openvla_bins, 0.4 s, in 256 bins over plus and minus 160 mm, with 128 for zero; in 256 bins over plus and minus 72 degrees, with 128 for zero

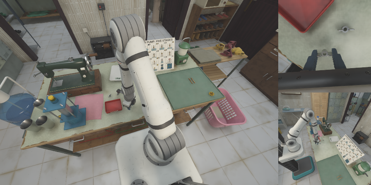R -70 109 864, 0 59 81, 42 -73 53, 35. Base. Camera 801, 0 -58 -81

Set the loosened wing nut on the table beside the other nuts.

128 136 141 128 128 128 0 128 128 128
